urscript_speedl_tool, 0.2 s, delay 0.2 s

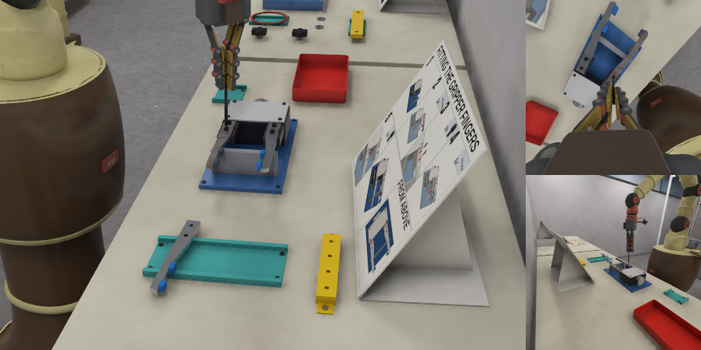R -80 514 1253, -3 100 6, -88 0 -48, 4. Base. Camera 691, -1 50 86, 100 1 0

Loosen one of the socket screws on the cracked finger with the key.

speedl(in_tool([0.000, -0.002, 0.002, -0.01, 0.00, 0.02]), a=5)
rq_move(255)
set_base([0.000, 0.000, 0.00])
